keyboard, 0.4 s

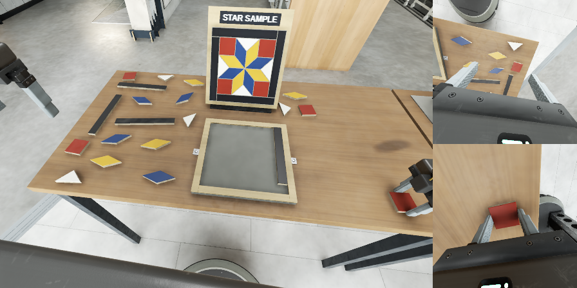R 509 504 202, 0 100 0, -7 0 -100, 54. L -384 260 296, 0 100 0, -99 0 14, 110. Base. Head 8 52. Camera 522, 0 79 62, 100 0 0

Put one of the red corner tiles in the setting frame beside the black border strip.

R> r13 x4
